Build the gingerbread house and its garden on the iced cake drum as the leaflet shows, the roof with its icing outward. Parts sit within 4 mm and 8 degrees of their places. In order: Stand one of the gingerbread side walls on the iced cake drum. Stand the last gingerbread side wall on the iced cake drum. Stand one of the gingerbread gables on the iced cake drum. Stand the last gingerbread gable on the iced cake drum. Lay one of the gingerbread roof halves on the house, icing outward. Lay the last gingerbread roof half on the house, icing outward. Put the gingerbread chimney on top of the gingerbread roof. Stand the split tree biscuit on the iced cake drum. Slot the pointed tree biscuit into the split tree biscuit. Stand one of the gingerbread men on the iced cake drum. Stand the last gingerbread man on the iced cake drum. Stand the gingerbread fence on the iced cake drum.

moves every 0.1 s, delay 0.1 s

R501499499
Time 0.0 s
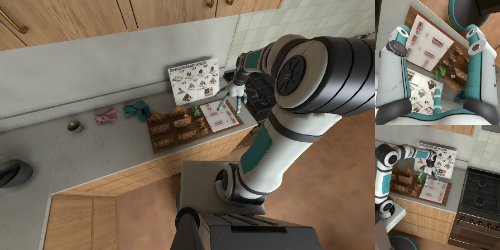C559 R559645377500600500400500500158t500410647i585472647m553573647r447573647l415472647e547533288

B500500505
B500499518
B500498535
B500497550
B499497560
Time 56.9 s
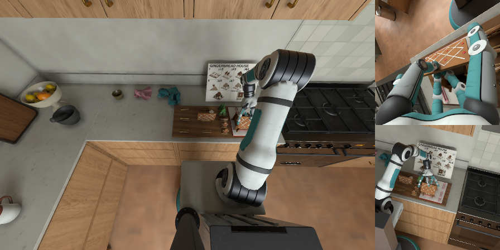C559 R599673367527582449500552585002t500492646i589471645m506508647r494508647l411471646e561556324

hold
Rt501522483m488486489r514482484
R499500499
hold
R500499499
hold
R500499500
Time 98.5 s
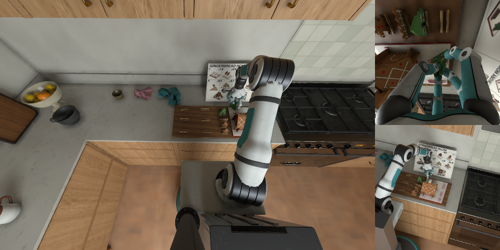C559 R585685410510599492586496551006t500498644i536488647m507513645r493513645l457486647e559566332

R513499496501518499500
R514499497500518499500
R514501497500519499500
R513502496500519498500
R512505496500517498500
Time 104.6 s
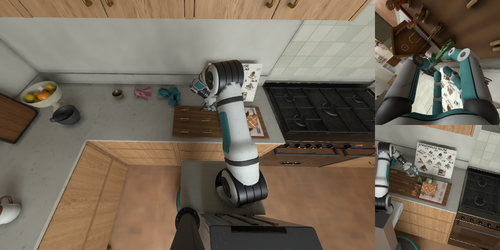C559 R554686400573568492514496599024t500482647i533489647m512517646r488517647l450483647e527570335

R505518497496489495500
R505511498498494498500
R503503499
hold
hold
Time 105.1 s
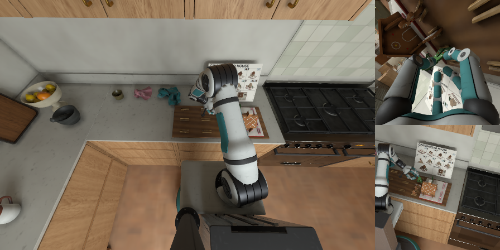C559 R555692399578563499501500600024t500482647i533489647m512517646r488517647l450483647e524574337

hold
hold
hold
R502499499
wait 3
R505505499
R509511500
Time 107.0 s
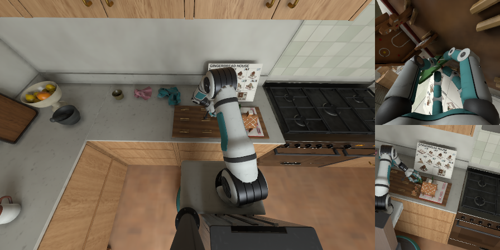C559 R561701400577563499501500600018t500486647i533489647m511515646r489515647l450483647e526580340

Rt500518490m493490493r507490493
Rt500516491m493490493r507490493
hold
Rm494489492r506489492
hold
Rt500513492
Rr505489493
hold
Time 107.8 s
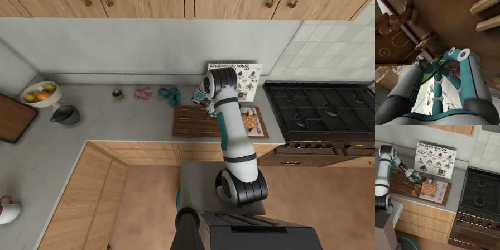C559 R561701400577563499501500600005t500494644i533489647m507511643r493511643l450483647e526580340

hold
R502491499
R503481499
R508469500
R514462501
R524459503
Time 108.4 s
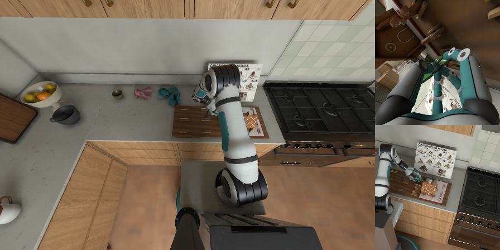C559 R562694400577563499501500600005t500494645i533489647m507511643r493511644l450483647e527574338

R534460505499501499500
R542465507
R545472509
R543480509500501500500
R538488509
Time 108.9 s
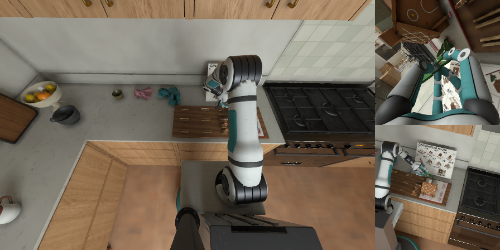C559 R580675404578563498502501600005t500494645i533489647m507511643r493511644l450483647e538564332

R527500506
R515509503
R506508501500500500500
hold
hold
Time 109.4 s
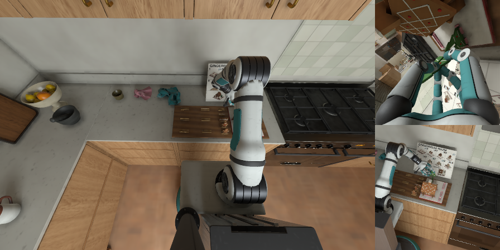C559 R592675407577563497503501600005t500494645i533489647m507511643r493511644l450483647e543566334

hold
hold
hold
hold
R501506499499501498500
R500513498499502497500
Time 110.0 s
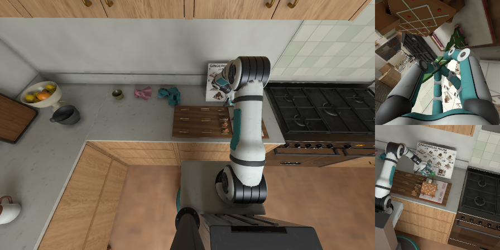C559 R592675407578563497503501600005t500494645i533489647m507511643r493511644l450483647e543566334

R500517499
R500517499
R501516499500500500500
R501514499
R501507499
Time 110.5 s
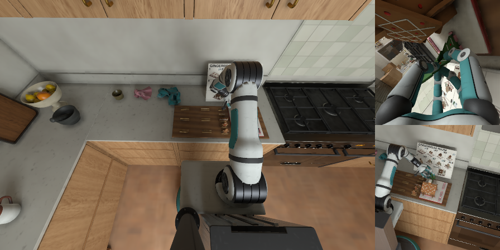C559 R592684407579561495505503600005t500494645i533489647m507511643r493511644l450483647e543572338

R501502499
hold
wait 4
R500501499
R500504500500501500500
R500506500
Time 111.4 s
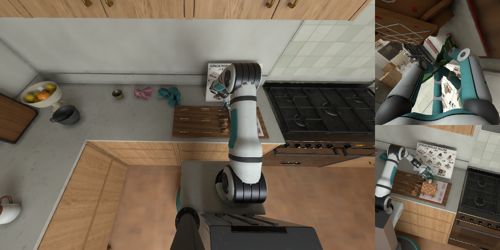C559 R592686407579561495505503600005t500494645i533489647m507511643r493511644l450483647e543574339

R501506499
R501504498
hold
hold
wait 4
R501506499
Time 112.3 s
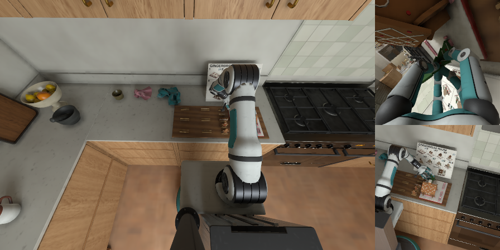C559 R592688407579561494505503600005t500494645i533489647m507511643r493511644l450483647e543576341

R501513499
R501516499
R501515499
R501513499
R501511498
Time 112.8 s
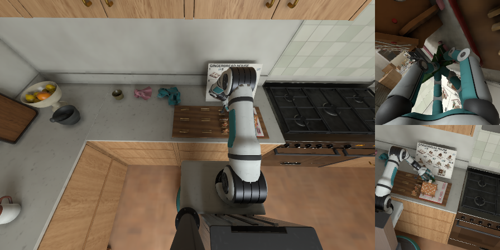C559 R592695407579561494505503600005t500494645i533489647m507511643r493511643l450483647e543580343

R500506498
hold
R501499499
hold
hold
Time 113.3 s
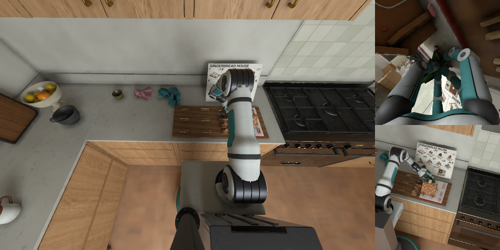C559 R592698407579561494505503600005t500494645i533489647m507511643r493511643l450483647e543583344

hold
hold
Rt500493500m503505500r497505500l498500500
Rt500492500
Rt500492500m503505500r497505500
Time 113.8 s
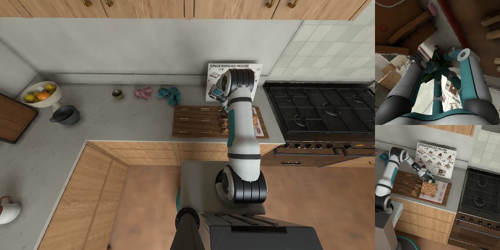C559 R592698407579561494505503600008t500492644i533489647m508512643r492512643l449483647e543583344

Rm504505501r496505501
Rt500499501m501500502r499500502
Rt500501502m499497501r501497501
Rm498495500
Rm499498501r501498501
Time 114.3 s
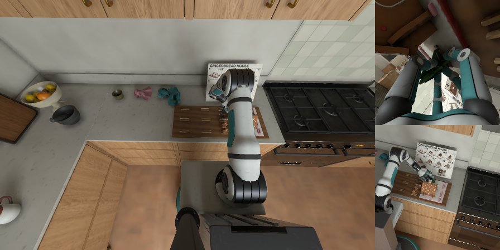C559 R592698407579561494505503600017t500486646i533489647m510515644r490515645l448483647e543583344

hold
Rt500499500m500500502r500500502
hold
hold
R494494501r500499500
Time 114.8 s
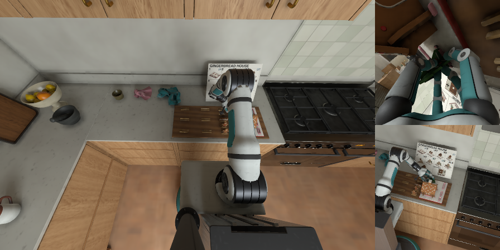C559 R592698407579561494505503600015t500486646i533489647m510513646r491514647l448483647e543583344

R488488502
R489477502
R493468499
R494465492500500503500
R491469483500500506500
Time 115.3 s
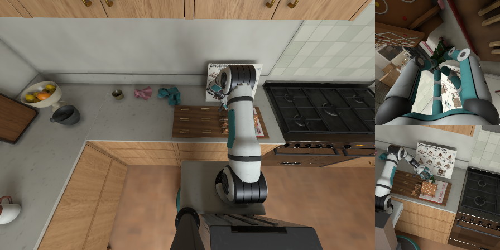C559 R587685407578562494505503600015t500486646i533489647m509513646r490513647l448483647e541573339

R485475471501500511500
R479480461501499515500
R477483457501499518500
R477485457501500519500
R478487457501500519500
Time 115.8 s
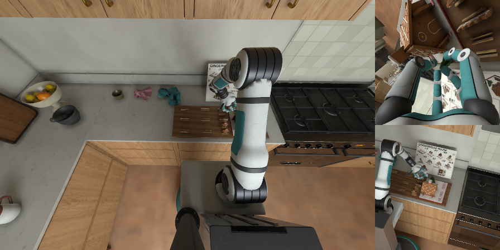C559 R575675388559581497503502600015t500486646i533489647m509513646r490513647l448483647e541550320

R480489459501500518500
R483497466501500516500
R487508474501500513500
R493523486500499512500
R499534495500499513500
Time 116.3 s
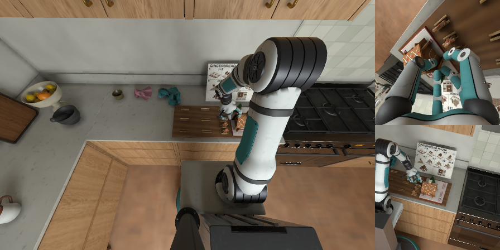C559 R566676373537593499502500600015t500486646i533489647m509513646r490513647l448483647e543541307

R502533498500500511500
R502524498501500507500
R500512498501500504500
R500503498
Rl499499500
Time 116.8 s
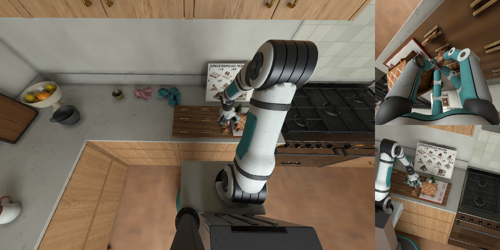C559 R566689372524597500501500600015t500486646i533489647m509513646r490513647l448483647e547545313

hold
Rl499500500
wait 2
Rt500496500i507498500m501502500r499502500l509503500
hold
Ri507498500l509503500
Rl509503500
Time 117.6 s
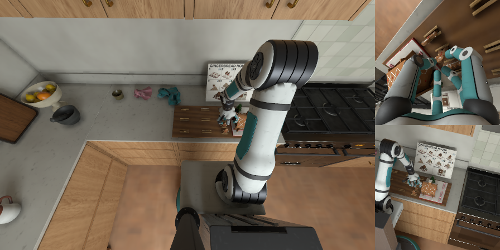C559 R566689372524597500501500600019t500482646i538488647m510514646r490514646l454485647e547545313

Rl508502500
hold
Rl503501500
hold
hold
R500508499
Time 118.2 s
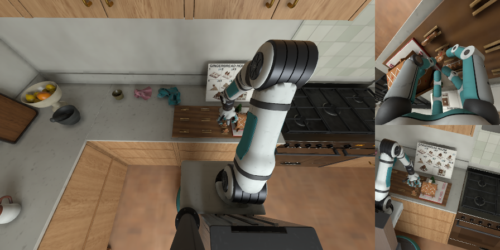C559 R566689372524597500501500600020t500482646i541487647m510515646r489515647l463488647e547545313

R500517499
R501519500
R501514499
R501507498
hold
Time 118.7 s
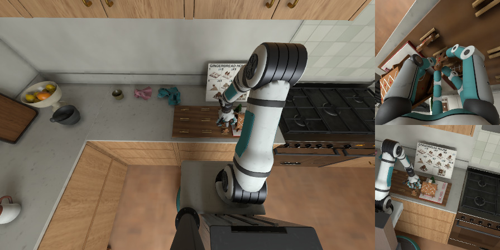C559 R566697372524597500501500600020t500482646i541487647m510515646r489515647l463488647e547549319

hold
Rt500509500m497495500r503495500
Rt500514495m493490493r507490493
Rt500516493m493490493r507490493
Rt500517490m493490493r507490493
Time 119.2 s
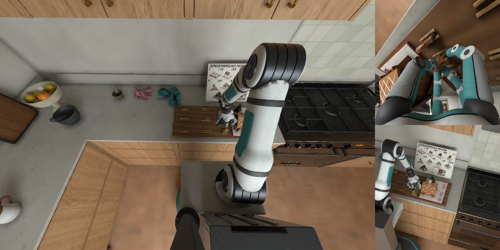C559 R566697372524597500501500600009t500489646i541487647m508511645r492511646l463488647e547549319

Rm493491493r507491493
Rm493490492
Rr507490492
hold
Rt500514492
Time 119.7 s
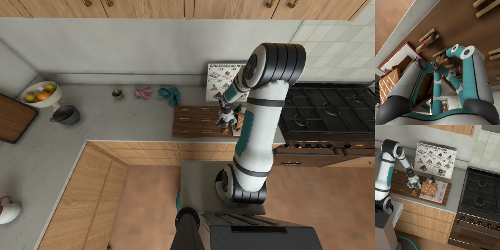C559 R566697372524597500501500600004t500493644i541487647m506510643r494510644l463488647e547549319

hold
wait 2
R501491500
R501482500
R501471500
R502464499
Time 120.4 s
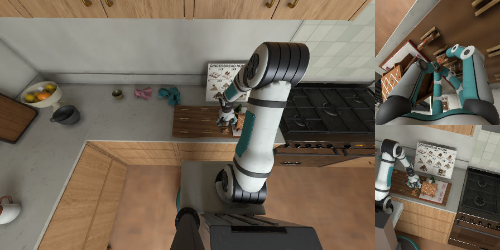C559 R566693372524597500501500600004t500493645i541487647m506510643r494510644l463488647e547547316

R505458501499498501500
R508454502498495501500
R512450503498490502500
R515448503497487504500
R518448504497485504500
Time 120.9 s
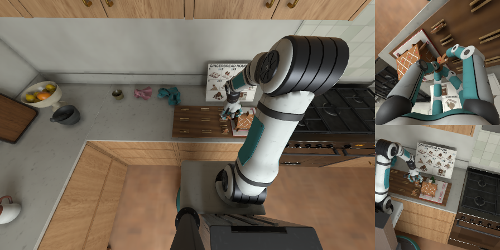C559 R569670374522597500493502600004t500493645i541487647m506510643r494510644l463488647e547538301

R519449505497484504500
R520452504497483504500
R521454503498482504500
R522459503499482504500
R523465504499482504500
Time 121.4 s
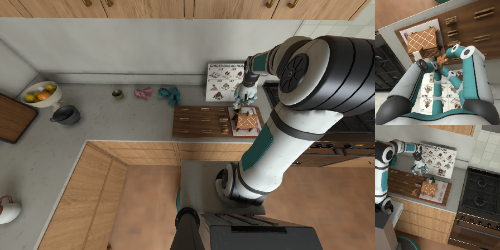C559 R578644376514599501463504593004t500493645i541487647m506510643r494510643l463488647e549533288

R525472504500482503500
R526479504501482503500
R526488502501481502500
R527496501501481502500
R527504501502482502500
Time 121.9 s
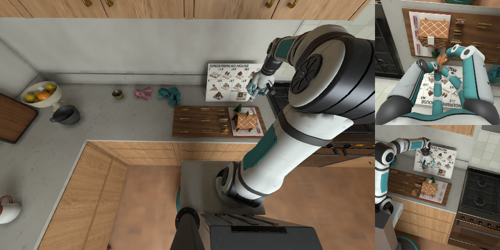C559 R591630379507600505434501575004t500493645i541487647m506510643r494510643l463488647e552533287

R527512501503482501500
R527521501504482500500
R527528500504482499500
R528535499504482499500
R529539498504482498500
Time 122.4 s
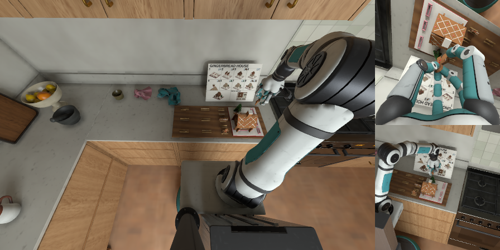C559 R605639381502599512412496548004t500493645i541487647m506510643r494510643l463488647e559535292

R529542496505483498500
R529544495505484498500
R527545495504484497500
R525545496504485496500
R521543497504487496500
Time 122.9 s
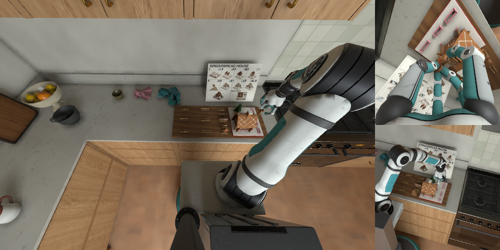C559 R621662380500598519402497518004t500493645i541487647m506510643r494510643l463488647e571542300

R517541497504489497500
R511538497503494498500
R507534497
R502527498500500499500
R500519499
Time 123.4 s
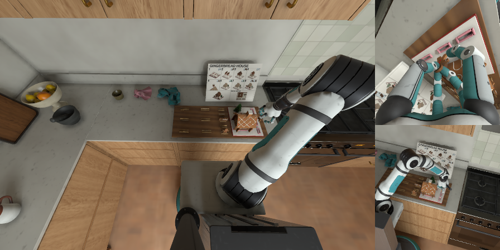C559 R629684379500597524400500502004t500493645i541487647m506510643r494510643l463488647e581552308

R499509500
hold
hold
hold
hold
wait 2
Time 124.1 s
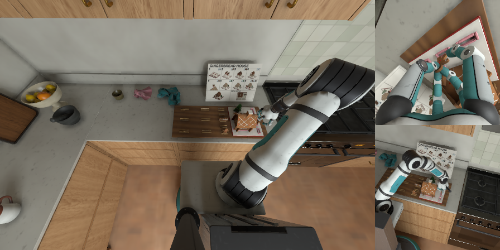C559 R629690379501597524400501502004t500493645i541487647m506510643r494510643l463488647e583555310

hold
hold
R498499499
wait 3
R498502499499501497500
R497505500498501494500
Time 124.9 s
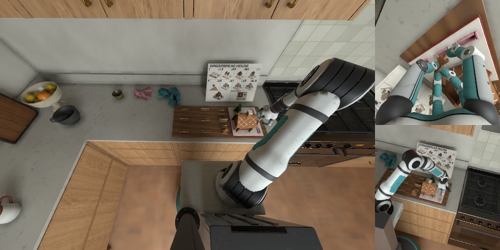C559 R629690379502597524400501502004t500493645i541487647m506510643r494510643l463488647e583555310

R497506501
R498507500
R499507498
R500505498
hold
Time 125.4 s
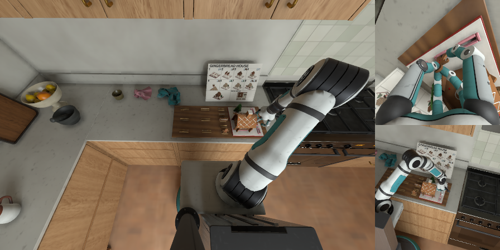C559 R628694379506597522400506503004t500493645i541487647m506510643r494510643l463488647e582556312

R499500499
hold
hold
hold
Rt500496500m503505500r497505500
Rt500494500
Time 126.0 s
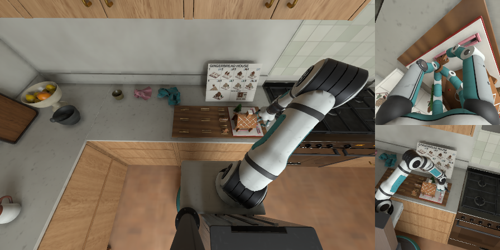C559 R628694379506597522400506503004t500493645i541487647m506510643r494510643l463488647e583556313

Rt500493500m504505500r496505500
Rt500497500m504505500r496505500
Rt500502500m504505500r496505500
Rt500504500m504505499r497505499
Rm503504499r497505499
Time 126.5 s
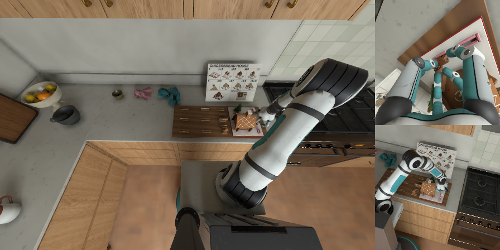C559 R628694379506597522400506503019t500488645i541487647m511517643r489517643l463488647e583556313

Rt500502500m501502499r499502499
Rm500500499
Rm499499500r501499500
Rm498498500r501498500
hold
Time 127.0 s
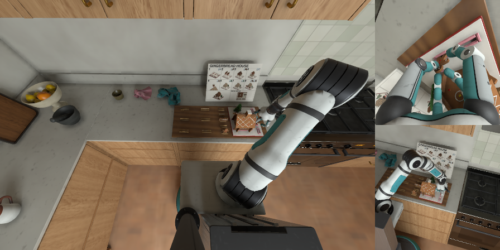C559 R628694379506597522400506503020t500491645i541487647m513519641r487519642l463488647e583556313

R500497499m500499500
R500490499
R500480499t500499501m500500502r501499502
R499466500t500498501m498496501r503496501
R499454500t500498501m497495500r503495500
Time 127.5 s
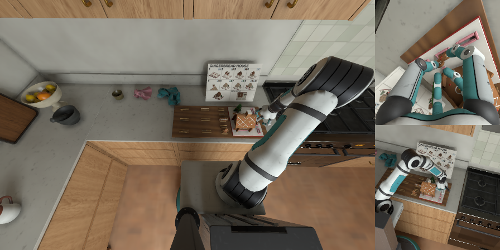C559 R628686379506597522400506503018t500490646i541487647m512517643r488517643l463488647e580552309

R498447499t500498501m497495501r502496501
R496448497499502500500m498498501
R489456495499508502500m500499502r500500502
R481465493499514505500m501501502r499501502
R475475491499518506500m501502502r499501502
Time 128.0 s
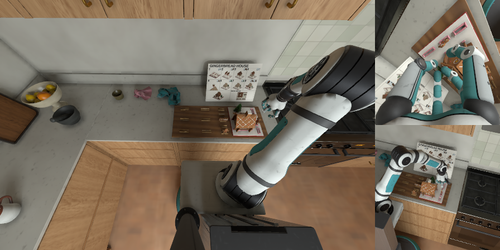C559 R625663378507597521401504511014t500488647i541487647m510513644r490514645l463488647e572543300

R471482490498519506500m501502502
R470487490498518506500
R472491490498518506500
R473494490498519505500
R473494491497519505500
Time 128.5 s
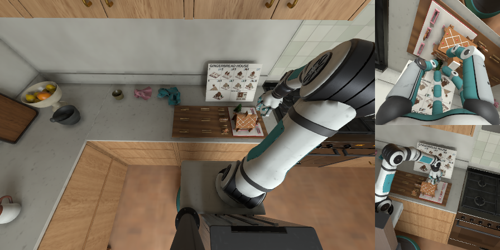C559 R609655373503599516412495548016t500488647i541487647m511515647r489515646l463488647e562536292

R472494491497519504500
R473495490498519504500
R473494490498519504500
R473493490497519504500
R473493491497519503500
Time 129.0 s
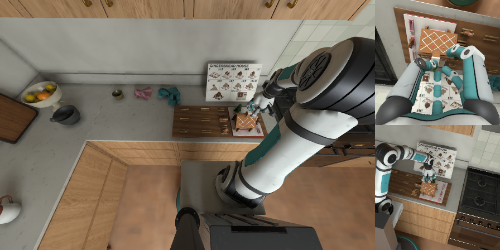C559 R595653368501599511433492573016t500488647i541487647m511515647r489515646l463488647e556533287

R473494492497519503500
R473494492497519503500
R473494492497519502500
R471495490497519502500
R470496490498519502500
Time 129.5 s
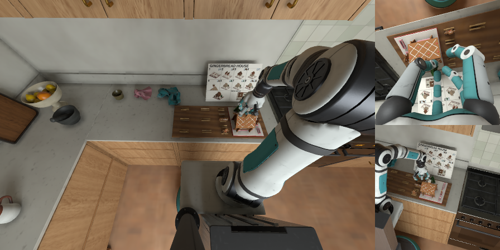C559 R580650364500600506463495593016t500488647i541487647m511515647r489515646l463488647e551531282

R470502488497519501500
R472509489497518501500
R479521492497517501500
R488534495498515501500
R496546499499509500500
